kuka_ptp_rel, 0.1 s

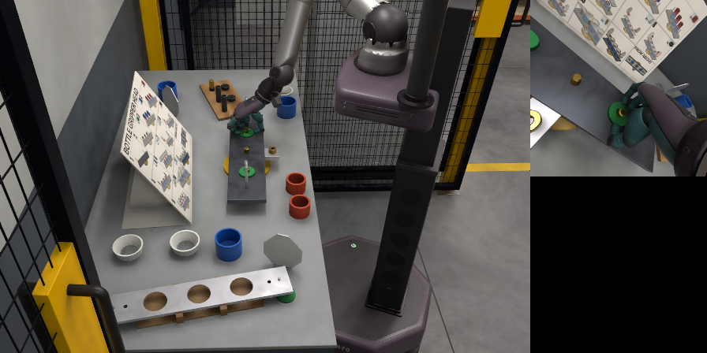R joints 38 75 29 117 -9 -29 -54, 449 28 51, 0 0 -100, 88 47 0, 27, tips 17 18 106, 16 75 107, 6 45 65, -10 42 57, -22 41 52. Torso joints 856. Base. Camera -118 1324 1033, 28 -72 -63, -93 -36 0

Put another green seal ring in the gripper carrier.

PTP_REL {A1 0.03, A2 -0.53, A3 0.11, A4 0.34, A5 0.18, A6 0.13, A7 0.08}
GRIP(11.6)
SET_thumb({thumb_x -0.7, thumb_y -2.1, thumb_z 0.1})
